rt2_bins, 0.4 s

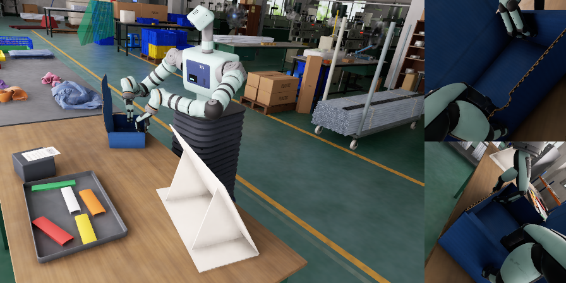R 444 -141 846, 1 0 -100, 55 83 1, 3, tips 13 32 102, 17 47 103, 4 48 102. L 471 26 845, -13 10 -99, -80 58 17, 0, tips 12 -33 104, 18 -43 104, 3 -43 104. Base. Camera 1300 1231 1462, -68 -61 -40, -70 71 10

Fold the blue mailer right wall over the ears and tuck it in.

0 128 128 125 111 139 127 254 128 128 128 128 128 128 128 128 128 128 128 128 128 128 128 255 128 128 128 128 128 128 128 128 128 128 128 128
